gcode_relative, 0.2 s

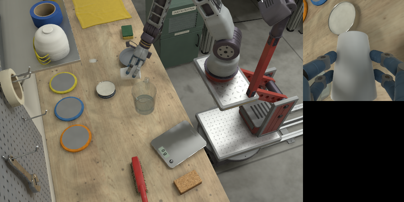R 669 -151 87, 56 23 -80, -29 -84 -45, 51, tips 18 -33 146, 18 33 146, -18 39 147, -18 -39 146. Camera 914 902 1318, -19 -55 -81, -95 32 0

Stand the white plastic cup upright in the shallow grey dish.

G91 G1 X-2.6 Y-12.5 Z12.0 A8.0 B1.3 C-9.9 S35.7
